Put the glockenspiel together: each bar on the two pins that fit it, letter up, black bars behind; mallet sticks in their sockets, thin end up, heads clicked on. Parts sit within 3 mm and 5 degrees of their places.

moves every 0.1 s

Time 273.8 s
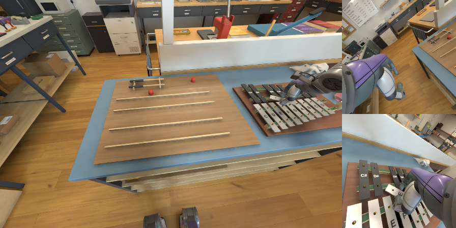C552 R626589339497600504561499579010t518529607i518563608m507545563r490543556e628525244 L383536292500600500513500401016t517475607i518431608m506456574r490459566e378528206 E492552

R570499499500530500500
R569499499501530500500
R569499499501530499500
R568499499500530499500
R567500499500530500500
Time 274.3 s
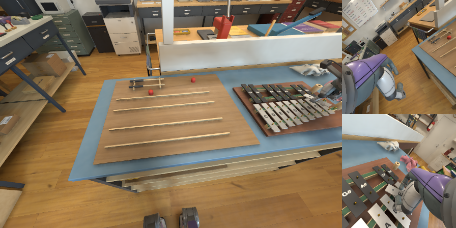C552 R662588338499600505593499538010t518529607i518563608m507545563r490543556e626529250 L383536292500600500513500401016t517475607i518431608m506456574r490459566e378528206 E492552

R557502500500526500500e490513531
R545505500500519499500
R527504501500511498500
R511504500
hold
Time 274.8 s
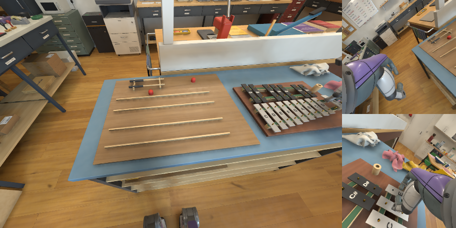C552 R678589337501600506599499514010t518529607i518563608m507545563r490543556e622533262 L383536292500600500513500401016t517475607i518431608m506456574r490459566e378528206 E492552

R500500501
hold
hold
R500500501502499501500
R501501501503498502500
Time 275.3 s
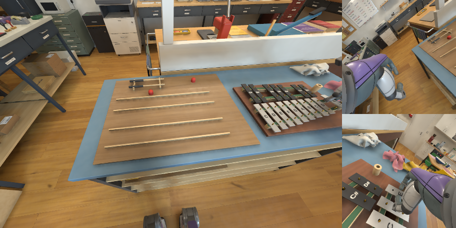C552 R678590338500600506599499515010t518529607i518563608m507545563r490543556e622533262 L383536292500600500513500401016t517475607i518431608m506456574r490459566e378528206 E492552

hold
R501500501
hold
hold
R500501500
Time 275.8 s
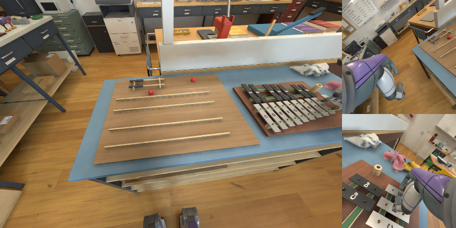C552 R678590338499600508599500516010t518529607i518563608m507545563r490543556e623533261 L383536292500600500513500401016t517475607i518431608m506456574r490459566e378528206 E492552

R500502499
R500503499
R500504499
R500506500
R500507500
